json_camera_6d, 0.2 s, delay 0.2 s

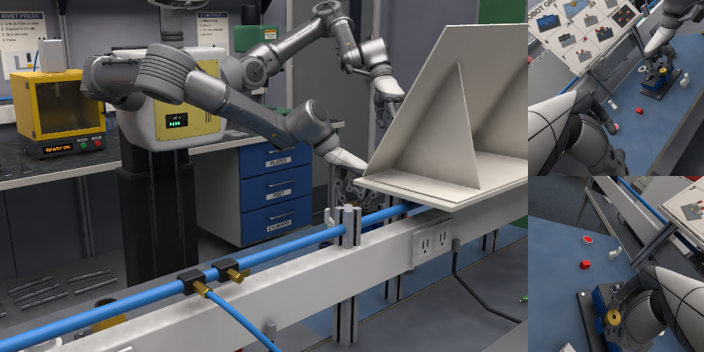R 213 68 1269, 1 96 27, 98 4 -17, 16, tips 16 35 134, 26 69 135, 6 66 134, -11 45 61. L 345 -134 1497, 2 96 27, -31 -25 92, 12, tips 16 -31 122, 18 -71 123, 7 -47 80, -11 -43 71. Camera 501, -2 -96 -27
{"right": {"position": [0.213, 0.068, 1.269], "rotation": [0.174, -0.270, 0.947, 0.985, 0.039, -0.170], "gripper": 0.016, "thumb": [0.016, 0.035, 0.134], "index": [0.026, 0.069, 0.135], "middle": [0.006, 0.066, 0.134], "ring": [-0.011, 0.045, 0.061]}, "left": {"position": [0.345, -0.134, 1.497], "rotation": [-0.951, 0.102, -0.294, -0.310, -0.254, 0.916], "gripper": 0.012, "thumb": [0.016, -0.031, 0.122], "index": [0.018, -0.071, 0.123], "middle": [0.007, -0.047, 0.080], "ring": [-0.011, -0.043, 0.071]}}

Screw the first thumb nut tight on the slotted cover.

{"right": {"position": [0.214, 0.067, 1.270], "rotation": [0.895, -0.134, 0.425, 0.445, 0.240, -0.863], "gripper": 0.002, "thumb": [0.016, 0.047, 0.130], "index": [0.025, 0.062, 0.133], "middle": [0.006, 0.063, 0.133], "ring": [-0.011, 0.046, 0.060]}, "left": {"position": [0.345, -0.135, 1.498], "rotation": [-0.950, 0.101, -0.294, -0.310, -0.254, 0.916], "gripper": 0.012, "thumb": [0.016, -0.031, 0.122], "index": [0.018, -0.071, 0.123], "middle": [0.006, -0.047, 0.080], "ring": [-0.011, -0.043, 0.070]}}
